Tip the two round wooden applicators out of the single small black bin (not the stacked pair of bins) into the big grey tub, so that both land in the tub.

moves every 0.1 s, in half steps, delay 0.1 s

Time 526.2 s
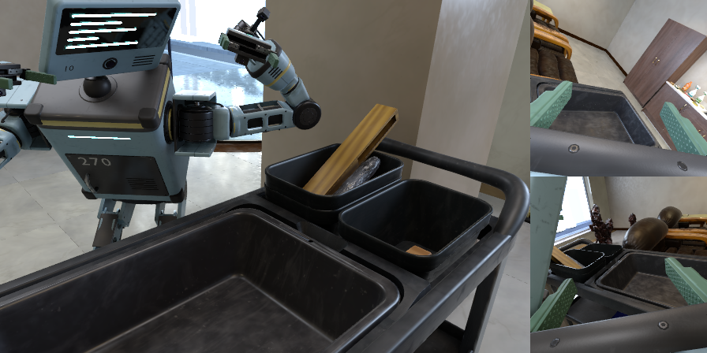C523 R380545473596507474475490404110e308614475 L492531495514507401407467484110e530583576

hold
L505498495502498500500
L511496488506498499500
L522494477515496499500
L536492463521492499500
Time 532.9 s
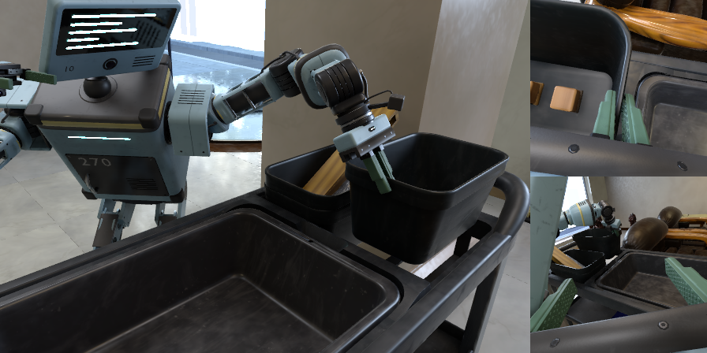C523 R380545473596507474475490404110e308614475 L560582429546583470428515432009e518544521

L498486500
L495464495
L487440485500502500500
L474426471495502505500
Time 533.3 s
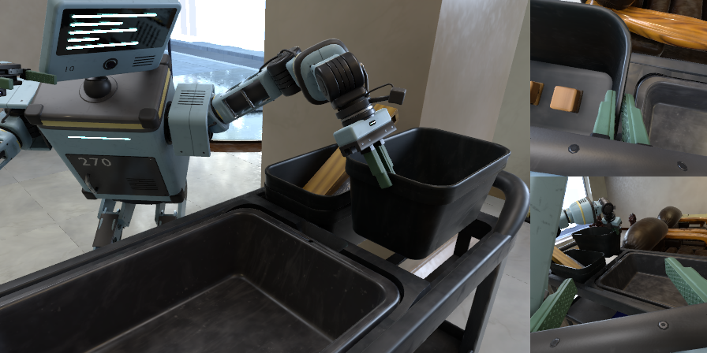C523 R380545473596507474475490404110e308614475 L559577428546584470428515432009e516543520

L458420461489506510500
L445420456486510513500
L432422457484514515500
L423426461486516517500
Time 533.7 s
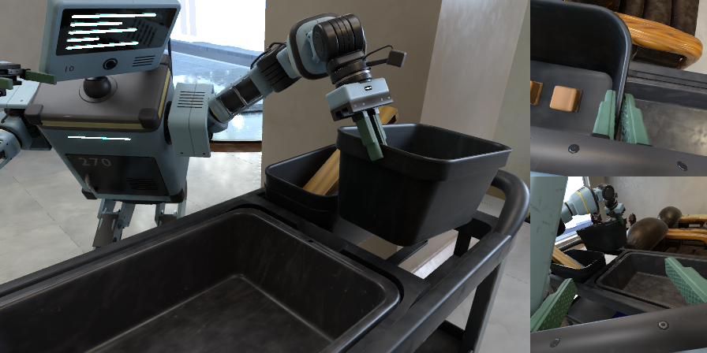C523 R380545473596507474475490404110e308614475 L549561419534585459423499436009e510539513

L417428468486520517500
L414432473487522518500
L410434480487522519500
L405438485489524520500
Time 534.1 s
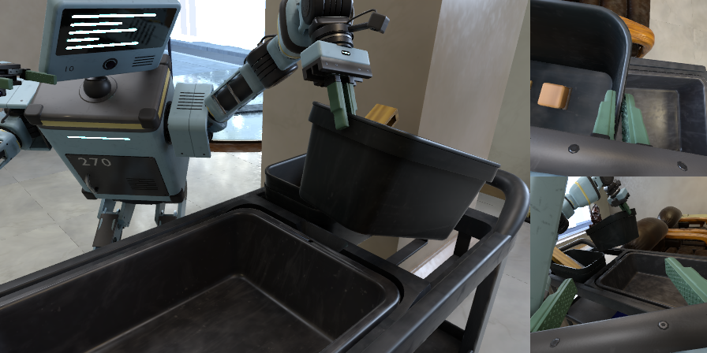C523 R380545473596507474475490404110e308614475 L529545412509582444416476451009e503536507

L402440488488524522500
L400444490490522522500
L397450491490520524500
L397458493490518524500
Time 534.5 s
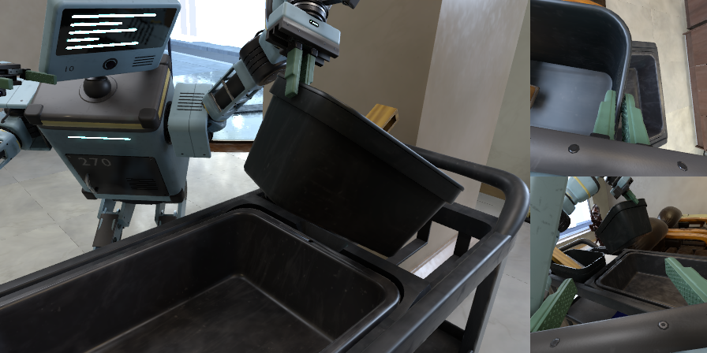C523 R380545473596507474475490404110e308614475 L510534409486577438416458466009e500534506

L399466494489514528500e518512509
L403476491490508531500e524518510
L413488485490504531500e524518512
L422500483490498531500e525520516
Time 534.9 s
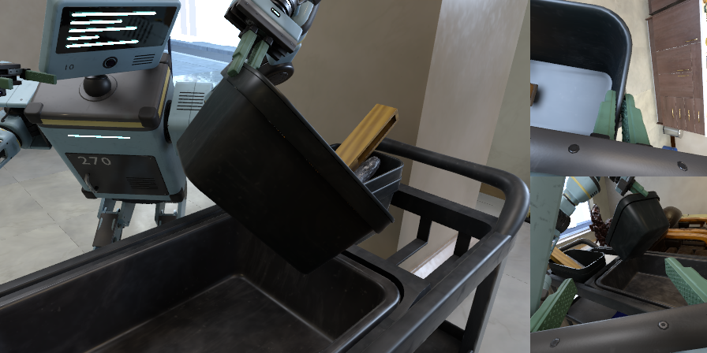C523 R380545473596507474475490404110e308614475 L488528407464565433426436478009e503536506

L434508482490494531500e528524519
L447516483490490531500e530526520
L459520482490488531500e530526520
L468524480489486530500e528526519
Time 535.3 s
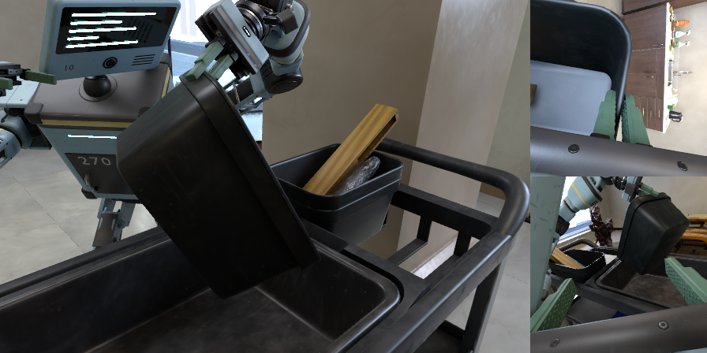C523 R380545473596507474475490404110e308614475 L473531402454547425448417481009e510542510

L474526481489484528500e526524521
L480526483487484528500e523520522
L485524484487484530500e520516519
L491526485485484529500e518512519
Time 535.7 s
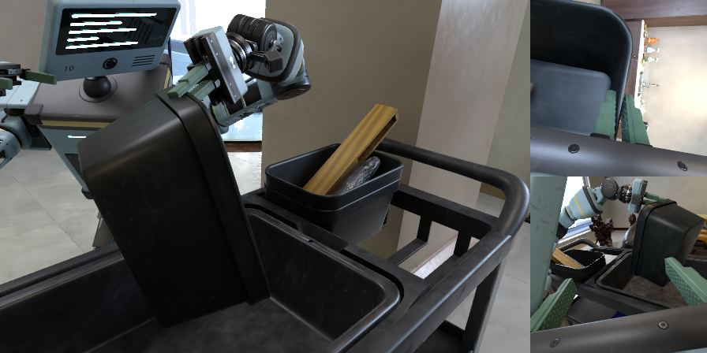C523 R380545473596507474475490404110e308614475 L468536398455531416466407484009e514545513

L493524488485486527500e509498521
L492520490484488525500e492472523
L494520492484488525500
L495518495484488525500
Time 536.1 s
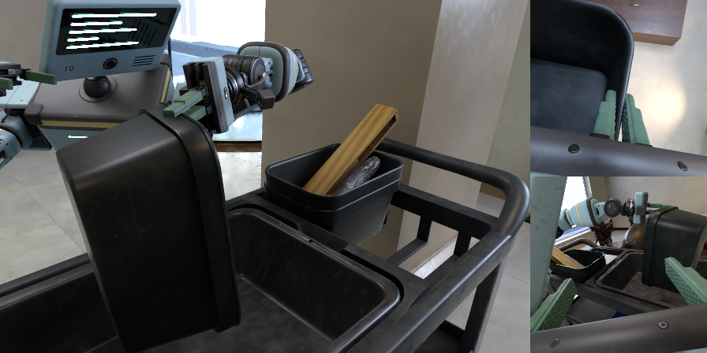C523 R380545473596507474475490404110e308614475 L467542395460512409486401493009e515544517

L500516498484490523500e440426510
L507512498482488524500e456458495
L513516497479486526500e480490483
L513518499479486526500e502516476
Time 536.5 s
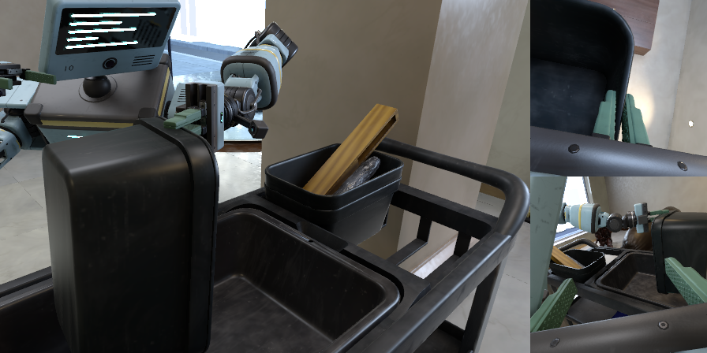C523 R380545473596507474475490404110e308614475 L468547394469491405506400507009e504530518

L512518501477488527500e519534472
L511514505477490527500e527546472
L513510507477492525500e525546473
L511508507483494520500e514534477
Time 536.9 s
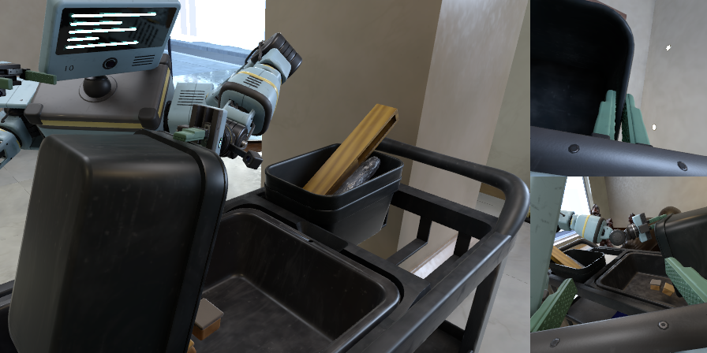C523 R380545473596507474475490404110e308614475 L470550395480473406521405523009e507535514

L507504506486496515500
L503502505491498510500
hold
L500498500497500503500
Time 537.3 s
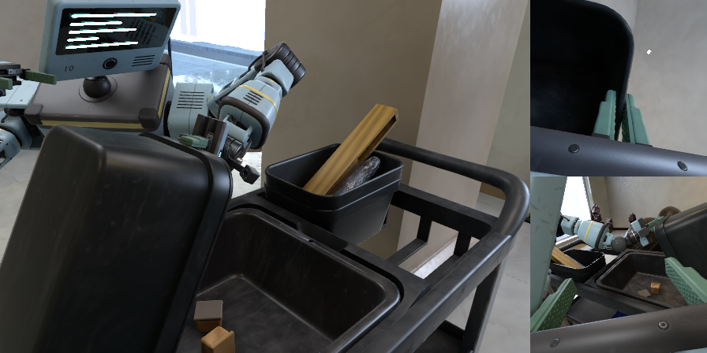C523 R380545473596507474475490404110e308614475 L471552395485465408529409530009e509540510

L500496500
L500496500495500503500
hold
hold
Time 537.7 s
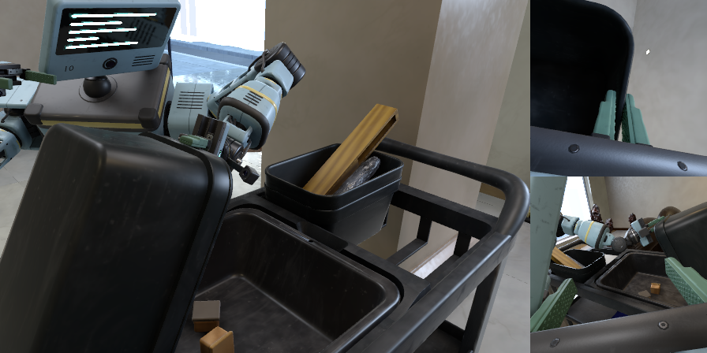C523 R380545473596507474475490404110e308614475 L471551395486463408529410531009e509540510

L496494499502502499500
L492492498506504493500
L491486496512506486500
L489484495514508483500
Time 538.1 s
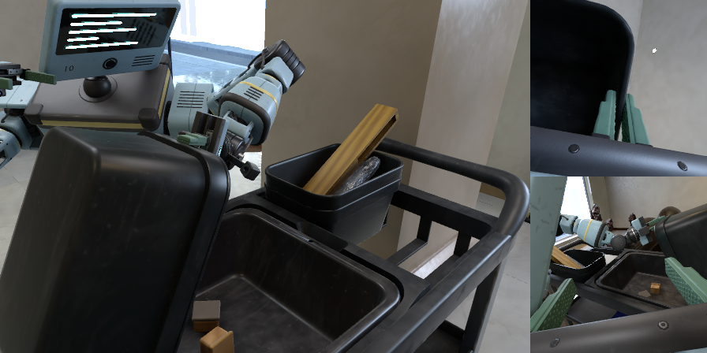C523 R380545473596507474475490404110e308614475 L470551395480471406524406524009e508538512

L488480497517510480500
L488478497518512478500
L490474500518512478500
L491474502516512477500
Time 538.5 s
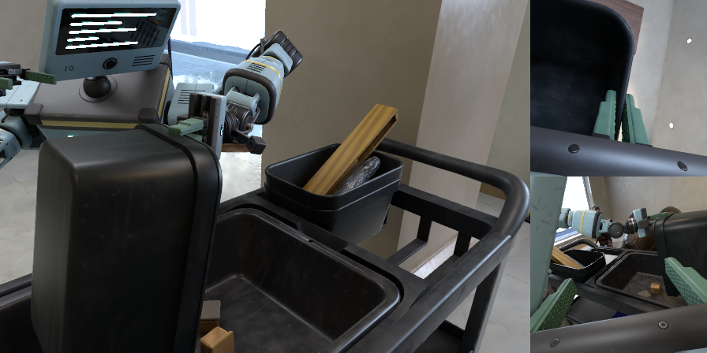C523 R380545473596507474475490404110e308614475 L468547394468492406507400506009e508533518

L494474507514512475500
L498474508514514475500
L502472509514514475500e543562486
L510472509514514477500e523544481
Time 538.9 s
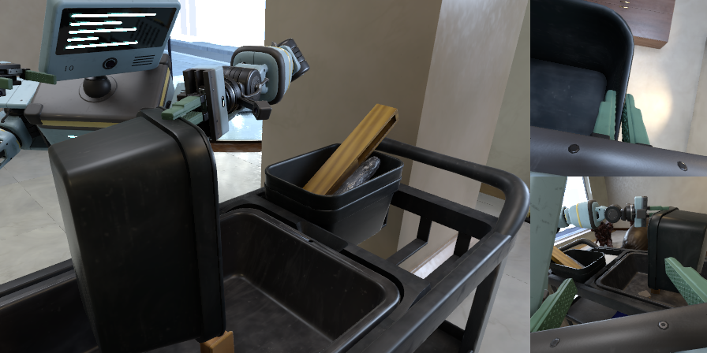C523 R380545473596507474475490404110e308614475 L467542395460510409489401494009e512538519

L507468514512516474500e505520481
L508468516513516472500e495504480
L512468517511516472500
L518470519511516472500
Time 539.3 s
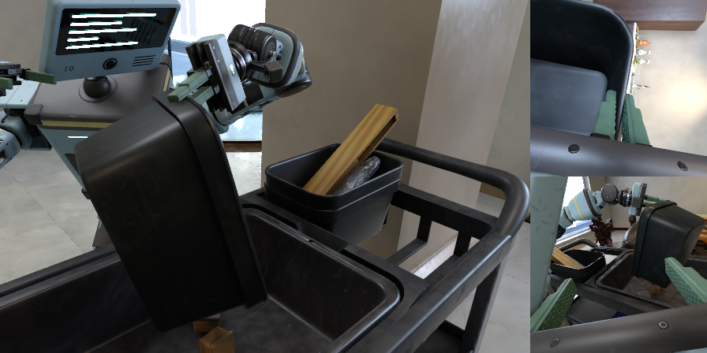C523 R380545473596507474475490404110e308614475 L469536398454530417467407485009e515544515

L524472520511516472500
L530472522511514470500
L540476522512512468500
L551480521510510467500
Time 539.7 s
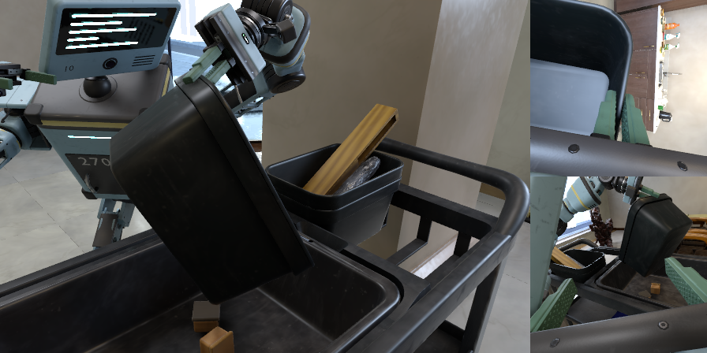C523 R380545473596507474475490404110e308614475 L475530403453548426445418482009e510540512

L563486520510506465500
L576494518510502465500
L587504515510496465500
L598518512510492465500
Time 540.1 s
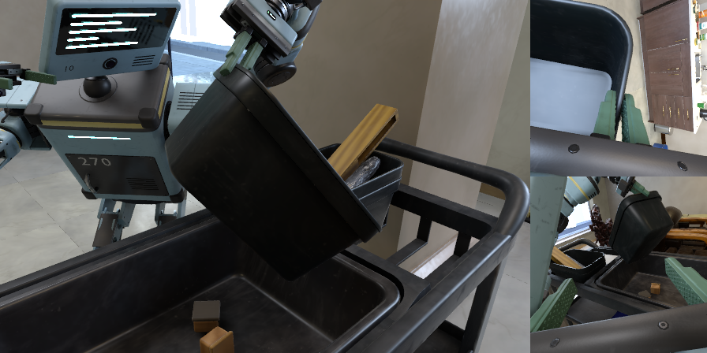C523 R380545473596507474475490404110e308614475 L492528408467566433424439478009e503535508

L605530509510486465500
L607540508510482467500
L607546510511478470500
L604552511513476472500
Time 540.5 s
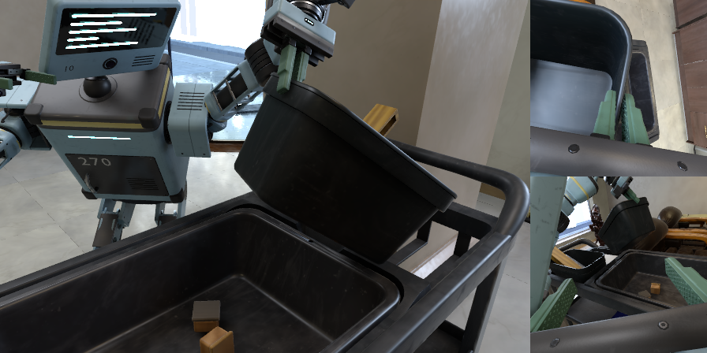C523 R380545473596507474475490404110e308614475 L512535409488576436416458466009e503535507

L600556514514474475500
L597560517514476475500
L593562523517476473500
L590566528519478474500
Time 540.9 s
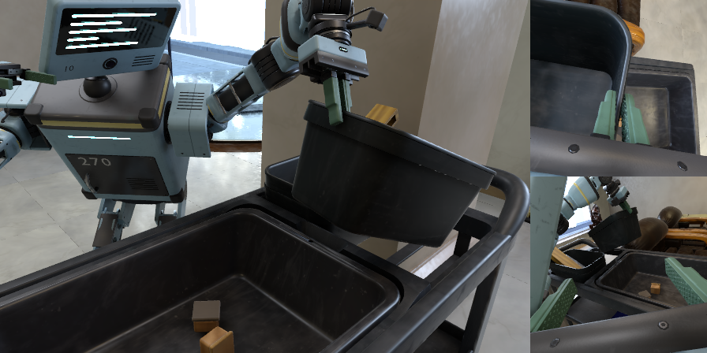C523 R380545473596507474475490404110e308614475 L536550414517582446418481445009e508539510

L584568535518480476500
L579568540518482476500
L571572548520484478500
L558578549519488480500
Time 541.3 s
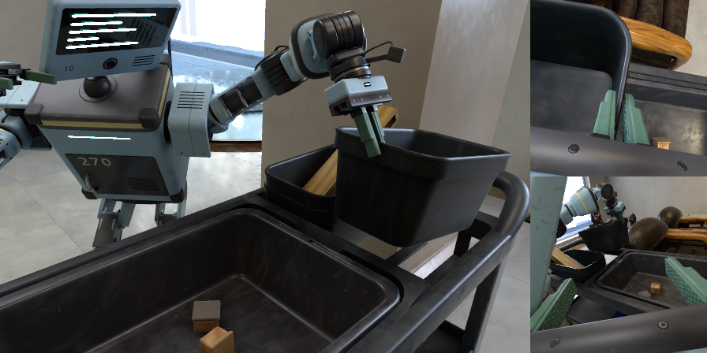C523 R380545473596507474475490404110e308614475 L553566422537584461425502433009e514543515

L541586543516494483500
L527592533512498486500
L514596520
L504594507505500497500
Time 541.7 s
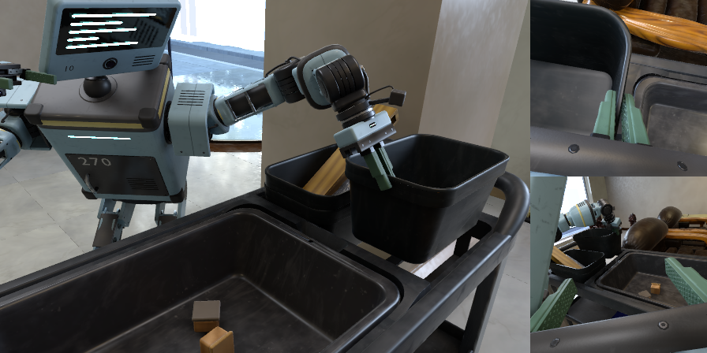C523 R380545473596507474475490404110e308614475 L560583429545583468428513432009e520548521

L500594502
L498588500
L500576502
L499562504
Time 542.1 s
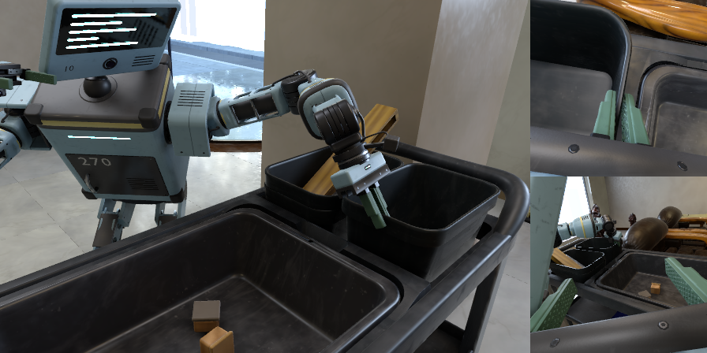C523 R380545473596507474475490404110e308614475 L560605429545583468428513432009e526558523

L497550503
L497542503
L500530502
L499520504505500495500
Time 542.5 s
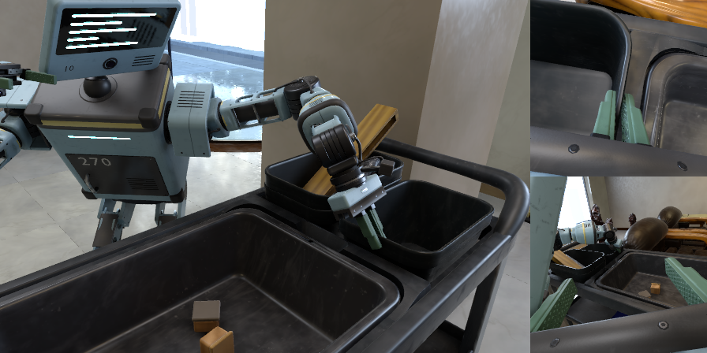C523 R380545473596507474475490404110e308614475 L559614430545583468428513432009e527561524

L498508501
L498502500
L500502500
hold
L500502500502500499529
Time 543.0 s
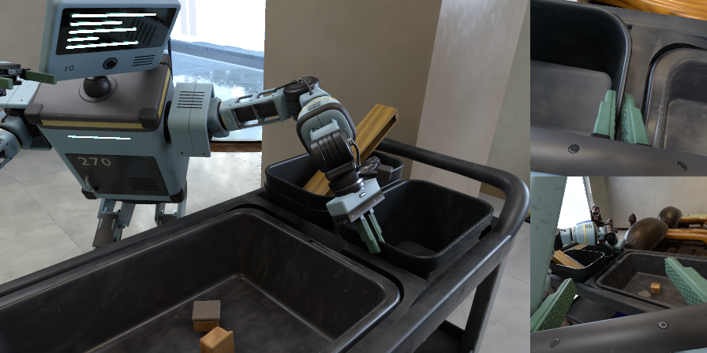C523 R380545473596507474475490404110e308614475 L559616430546583469428515433009e527561523

hold
hold
hold
L500498502
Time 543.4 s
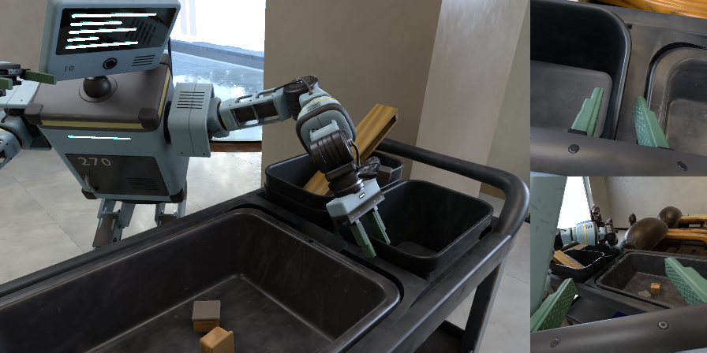C523 R380545473596507474475490404110e308614475 L559616430546583470428516433038e526561522

L498490501
L493476502
L486458505
L480442507500500500540
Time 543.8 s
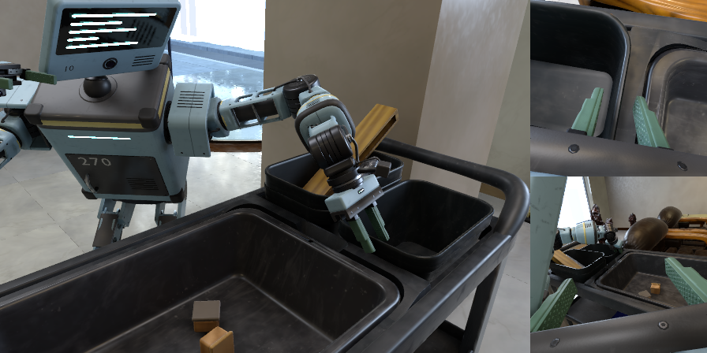C523 R380545473596507474475490404110e308614475 L557611430546583470428516433038e526559523

L472430512500500500540
L468424515500500500540
L465420518500500500540
L464422520500498500540
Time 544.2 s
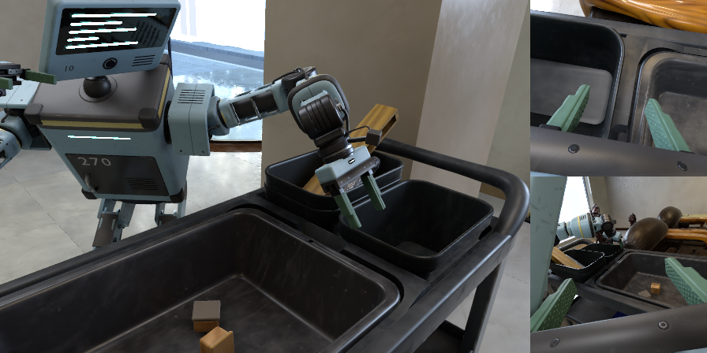C523 R380545473596507474475490404110e308614475 L552597433547583470428516433076e525555526

L469434519500498500526
L476450515
L484468508
L491482504
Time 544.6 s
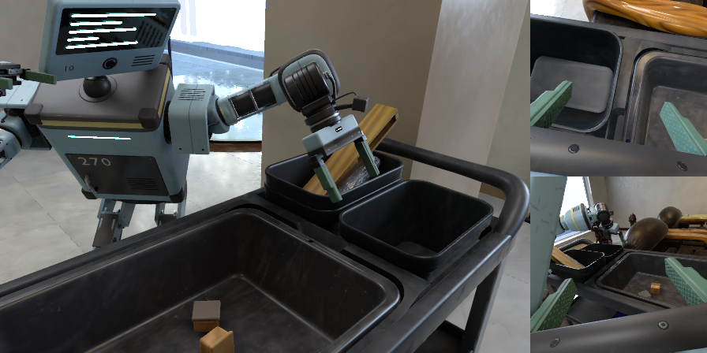C523 R380545473596507474475490404110e308614475 L545583436547583470428516432110e523549529

L497492503
hold
L500500500
hold
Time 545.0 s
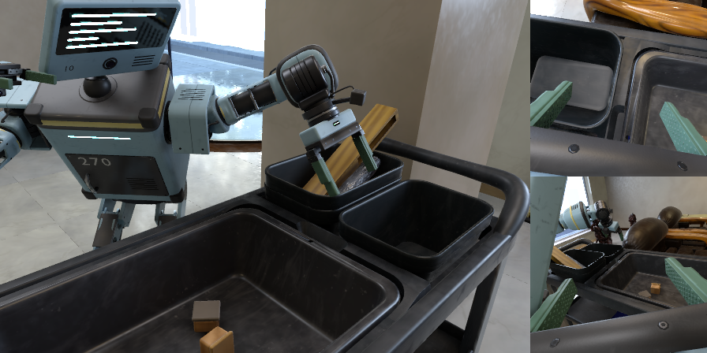C523 R380545473596507474475490404110e308614475 L545582437547583470428516432110e523549529

hold
hold
hold
hold
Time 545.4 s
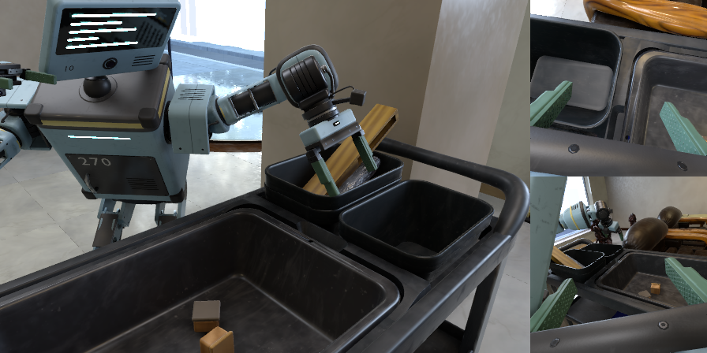C523 R380545473596507474475490404110e308614475 L545582437547583470428516432110e523549529

hold
hold
hold
hold
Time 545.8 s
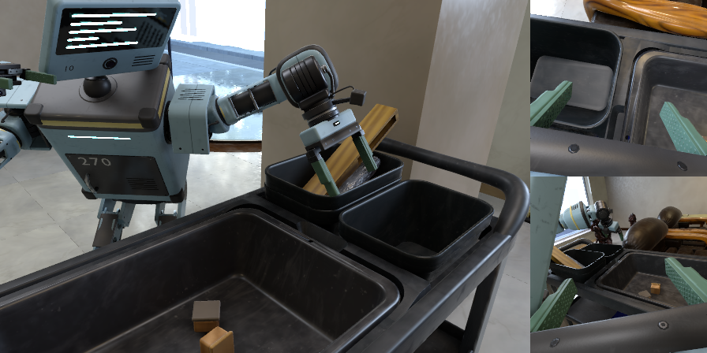C523 R380545473596507474475490404110e308614475 L545582437547583470428516432110e523549529

done
